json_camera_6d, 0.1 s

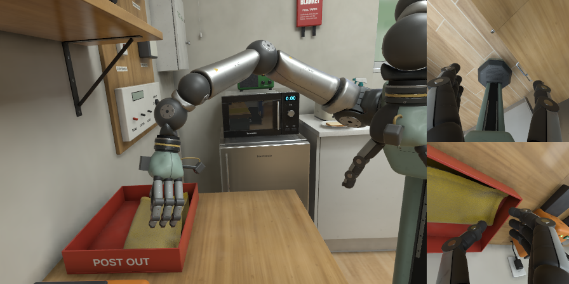R -122 167 596, -10 99 -6, 48 -1 -88, 40, tips 0 -30 145, 23 28 147, 0 28 147, -23 28 147. L 304 82 438, 7 96 26, -67 -14 73, 126, tips 0 76 145, 23 -74 147, 0 -74 147, -23 -74 147. Camera 414, -7 -96 -26
{"right": {"position": [-0.122, 0.167, 0.596], "rotation": [0.872, 0.119, 0.474, 0.478, -0.007, -0.878], "gripper": 0.040, "thumb": [0.000, -0.030, 0.145], "index": [0.023, 0.028, 0.147], "middle": [0.000, 0.028, 0.147], "ring": [-0.023, 0.028, 0.147]}, "left": {"position": [0.304, 0.082, 0.438], "rotation": [-0.738, 0.224, -0.636, -0.671, -0.144, 0.728], "gripper": 0.126, "thumb": [0.000, 0.076, 0.145], "index": [0.023, -0.074, 0.147], "middle": [0.000, -0.074, 0.147], "ring": [-0.023, -0.074, 0.147]}}

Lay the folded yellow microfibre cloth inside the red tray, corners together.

{"right": {"position": [-0.121, 0.162, 0.593], "rotation": [0.793, 0.110, 0.599, 0.602, 0.010, -0.799], "gripper": 0.040, "thumb": [0.000, -0.030, 0.145], "index": [0.023, 0.028, 0.147], "middle": [0.000, 0.028, 0.147], "ring": [-0.023, 0.028, 0.147]}, "left": {"position": [0.304, 0.083, 0.438], "rotation": [-0.738, 0.223, -0.636, -0.671, -0.144, 0.728], "gripper": 0.126, "thumb": [0.000, 0.076, 0.145], "index": [0.023, -0.074, 0.147], "middle": [0.000, -0.074, 0.147], "ring": [-0.023, -0.074, 0.147]}}
